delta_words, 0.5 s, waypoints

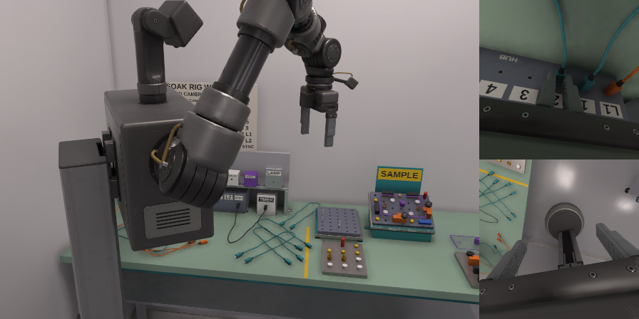R 196 325 1107, 0 100 0, 35 0 -94, 110. L -275 828 1815, 7 90 42, -99 0 17, 12. Base. Camera 883, 0 33 94, 100 0 0

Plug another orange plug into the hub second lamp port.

R near 1 tipaway 0 L up 4 near 6 tipnear 1 open 13 B500500500
